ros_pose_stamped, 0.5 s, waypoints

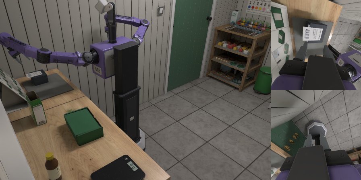R 384 -232 221, 0 -1 -100, -42 -91 1, 28. L 434 566 212, -6 -41 -91, -12 -90 42, 55. Base. Camera -1282 1025 904, 62 -59 -52, -69 -72 1
right_pose: {position: {x: 0.3836, y: -0.2318, z: 0.2212}, orientation: {x: 0.976, y: -0.217, z: 0.000, w: 0.004}}
right_gripper: {position: 0.0281}
left_pose: {position: {x: 0.4345, y: 0.5656, z: 0.2122}, orientation: {x: 0.975, y: -0.064, z: -0.017, w: 0.213}}
left_gripper: {position: 0.0553}
base: {forward: 0.0000, left: 0.0000, turn_left: 0.000}

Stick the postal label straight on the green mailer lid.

right_pose: {position: {x: 0.3836, y: -0.2314, z: 0.2213}, orientation: {x: 0.976, y: -0.217, z: 0.000, w: 0.004}}
left_pose: {position: {x: 0.4352, y: 0.5786, z: 0.1451}, orientation: {x: 0.976, y: -0.064, z: -0.016, w: 0.208}}
